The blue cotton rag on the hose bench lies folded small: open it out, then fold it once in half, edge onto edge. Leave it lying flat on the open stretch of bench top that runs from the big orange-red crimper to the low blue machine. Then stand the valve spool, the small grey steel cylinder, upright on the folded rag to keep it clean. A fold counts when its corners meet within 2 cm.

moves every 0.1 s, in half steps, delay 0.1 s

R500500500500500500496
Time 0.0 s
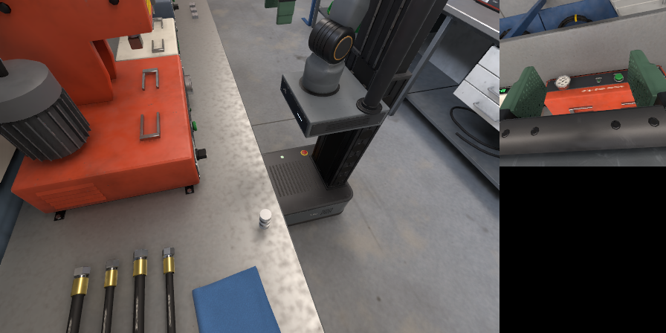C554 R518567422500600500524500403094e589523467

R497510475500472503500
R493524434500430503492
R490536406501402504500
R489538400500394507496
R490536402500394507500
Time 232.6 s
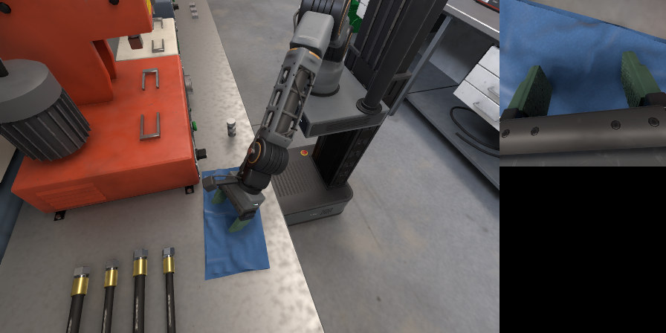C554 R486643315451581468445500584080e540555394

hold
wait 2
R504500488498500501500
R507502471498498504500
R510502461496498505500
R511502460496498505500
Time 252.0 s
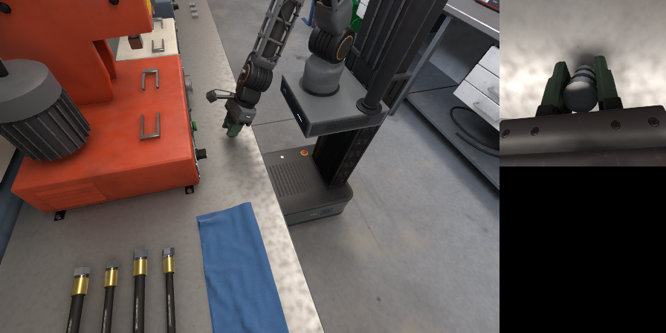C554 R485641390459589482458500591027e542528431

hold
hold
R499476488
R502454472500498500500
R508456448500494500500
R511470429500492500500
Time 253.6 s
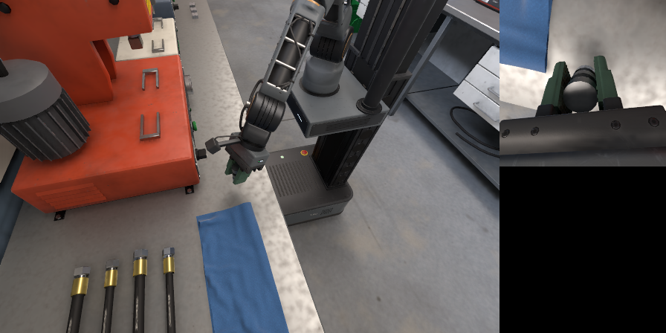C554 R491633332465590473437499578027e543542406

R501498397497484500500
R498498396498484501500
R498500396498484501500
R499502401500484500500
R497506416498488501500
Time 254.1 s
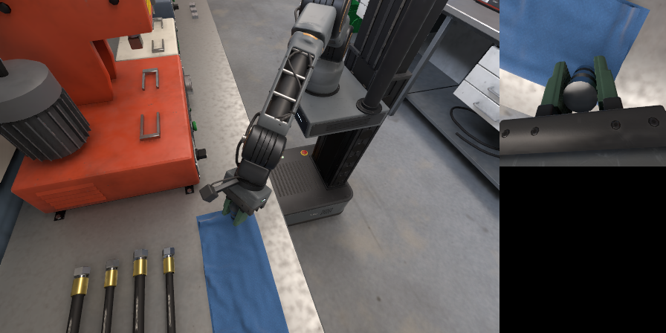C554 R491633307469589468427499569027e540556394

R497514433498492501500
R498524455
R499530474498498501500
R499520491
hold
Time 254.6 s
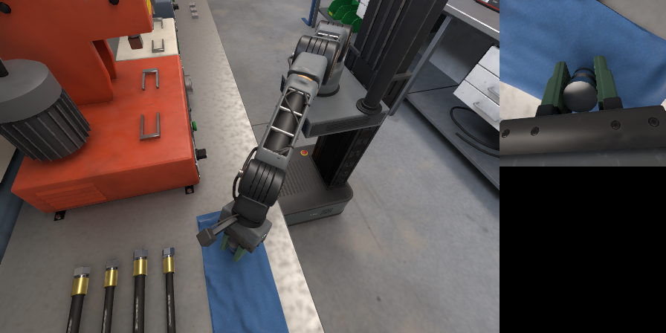C554 R491638291471589466423499563027e539577384

hold
hold
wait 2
R500500500
R500502500
R500504500
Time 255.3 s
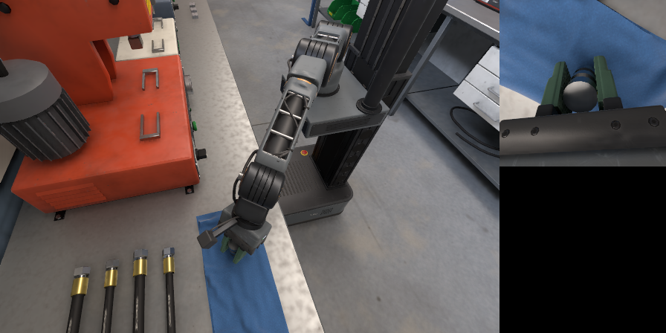C554 R491639290471589465423499563027e539578384

R500506500
R500506500
R500506500
R500506500
R501506502
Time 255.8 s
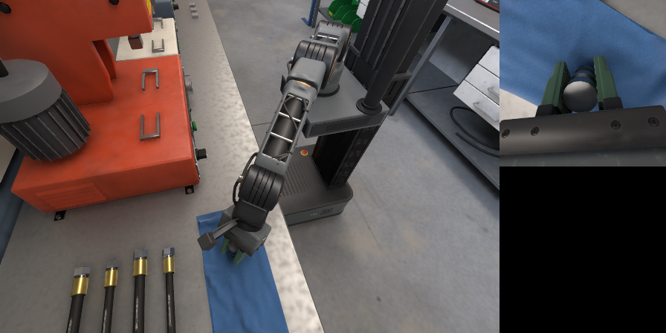C554 R491641290471589465423499563027e539579384

R500498500
R500498500
hold
hold
hold
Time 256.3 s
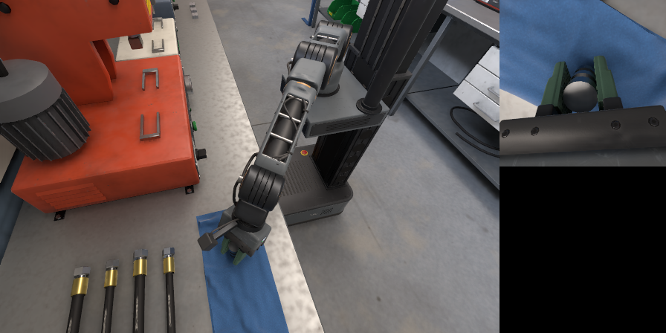C554 R491641290471589465423499563027e539579384

hold
R500500503500500500527
hold
hold
R500500500
hold
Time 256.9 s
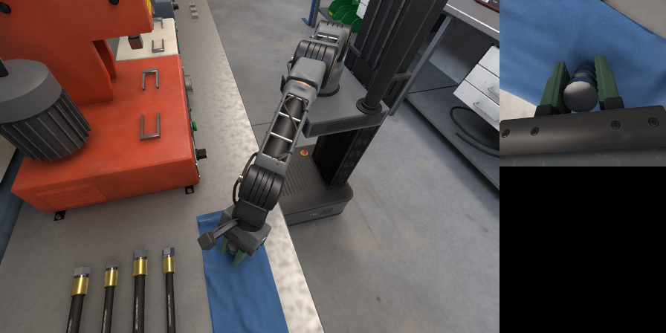C554 R491641290471589465423499563038e539579384

hold
hold
hold
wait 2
R508468511500500500509
R518436522500500500518
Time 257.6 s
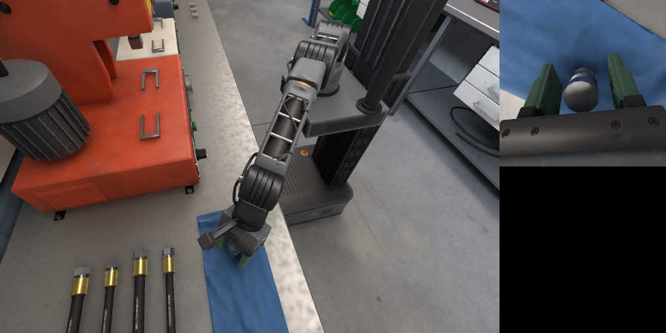C554 R491641290471589465423499563054e539579384

R524418527
R523426530500500500525
R524434542
R528440561502500499515
R532446577
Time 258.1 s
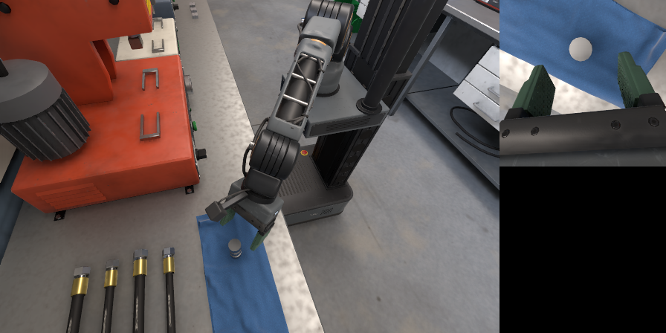C554 R498622300471589465423499563082e544552395

R534452586500500500506
R536454592
R537454594502502499505
R536454592
R531458586
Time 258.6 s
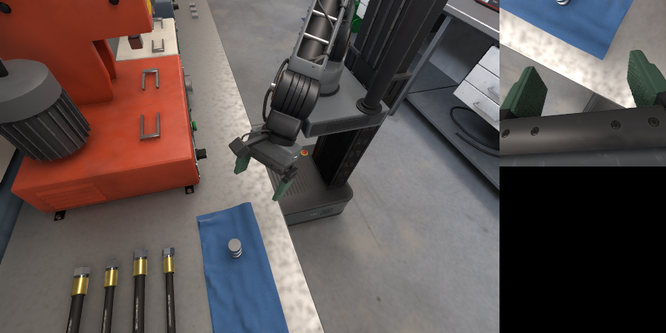C554 R507608324471589465423500564094e553531416

R519474555
hold
R500502500502500499500
hold
hold
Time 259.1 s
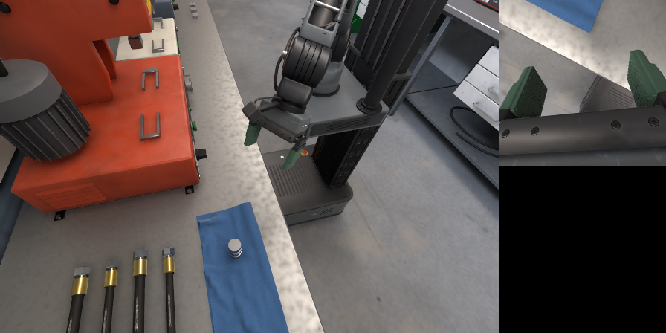C554 R511604333471589465423500564094e556527423

hold
hold
hold
hold
hold
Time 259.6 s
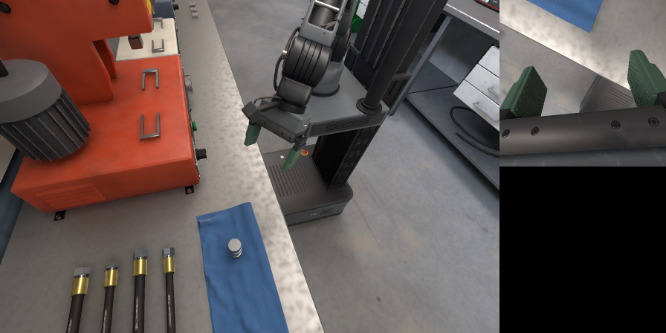C554 R511604334471589465423500564094e556527423

hold
hold
hold
hold
hold
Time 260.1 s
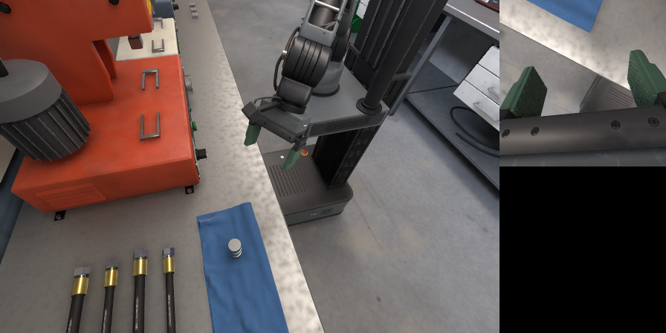C554 R511604333471589465423500564094e556527423

done
